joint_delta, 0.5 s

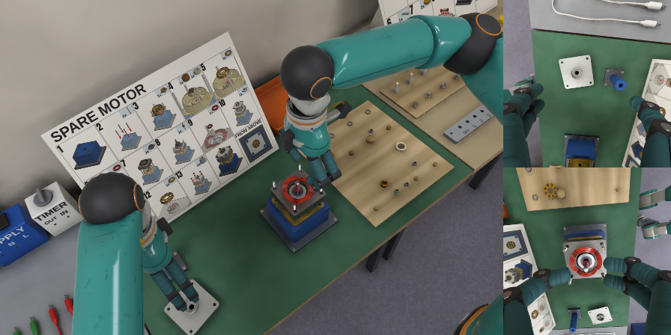R joints 130 51 -69 89 106 -103 -94, 515 -64 170, 0 0 -100, -96 27 0, 38, tips 0 -28 130, 12 27 131, -12 27 131. L joints 130 66 -84 78 -73 98 30, 590 227 147, 0 1 -100, 98 -20 -1, 115, tips 0 66 146, 12 -65 147, -12 -65 147. Torso joints 357. Base. Camera 277 262 778, 44 -36 -82, -75 -65 -11

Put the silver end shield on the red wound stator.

R485683499656550512881589t500454515i500548515m500548515 L417553479627466394643489t500495500i500507500m500507500
